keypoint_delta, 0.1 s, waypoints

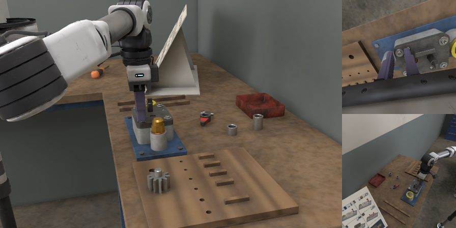R -80 299 784, 0 100 0, -16 0 99, 22. Base. Camera 383, -1 36 93, 100 3 0

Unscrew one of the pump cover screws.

R501501500494500500505500501 B500500500
